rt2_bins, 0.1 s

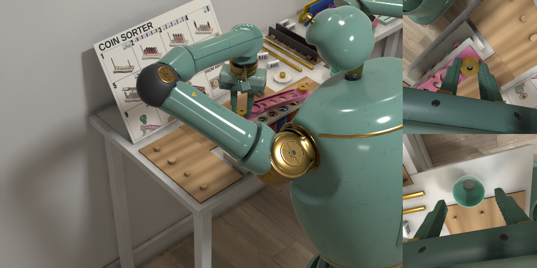R 443 -359 83, 0 0 -100, -100 0 0, 75. L 372 123 180, 0 0 -100, 80 60 0, 28. Base. Camera -605 1068 1241, 59 -49 -64, -64 -77 0

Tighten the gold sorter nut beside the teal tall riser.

0 128 128 128 128 128 128 82 128 128 128 128 128 104 196 128 128 128
